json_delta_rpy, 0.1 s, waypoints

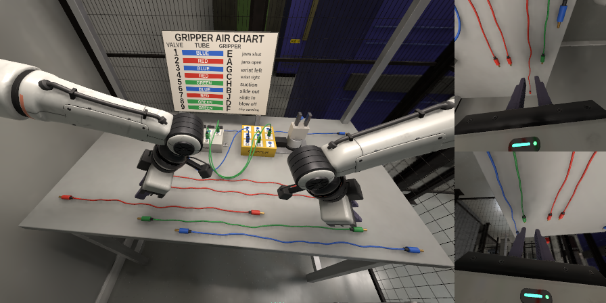R 313 -331 949, -2 -70 -71, 96 -21 18, 25. L 386 222 961, 5 61 -79, -100 1 -6, 25. Camera 150 -2 1358, 68 -2 -73, -3 -100 0

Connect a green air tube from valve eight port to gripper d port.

{"right": {"position": {"x": -9.9, "y": -15.8, "z": -9.6}, "rotation": {"roll": -5.6, "pitch": 5.4, "yaw": 3.9}}, "left": {"position": {"x": -19.0, "y": 1.8, "z": -13.9}, "rotation": {"roll": 6.6, "pitch": 1.3, "yaw": -1.1}}}
